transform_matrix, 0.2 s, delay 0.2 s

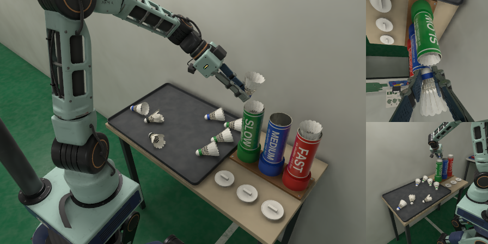R 492 -229 307, 19 -71 -68, 95 31 -6, 25. Camera -214 -517 845, 60 46 -66, 56 -82 -6
matrix: -0.248 0.950 0.187 0.492 0.632 0.305 -0.712 -0.229 -0.734 -0.059 -0.677 0.307; gripper: 0.025

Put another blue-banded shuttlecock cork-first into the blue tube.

matrix: -0.137 0.966 0.221 0.489 0.471 0.259 -0.843 -0.315 -0.872 -0.011 -0.490 0.313; gripper: 0.021
